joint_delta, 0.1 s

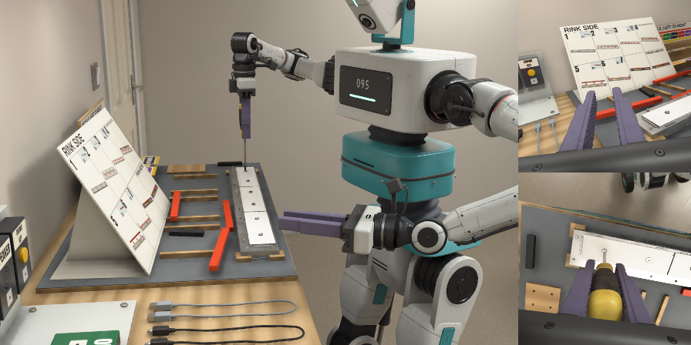R joints 98 100 -77 132 -77 107 -128, 264 -409 155, 0 0 -100, 31 95 0, 29. L joints -2 82 -33 119 -135 -27 17, 466 213 130, 69 -72 0, -72 -69 0, 24. Torso joints 400. Base. Camera 972 1128 531, -42 -86 -28, -90 44 -1

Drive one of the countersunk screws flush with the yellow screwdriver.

R491500505500499497584490 L501499500500499501501500 B500500500
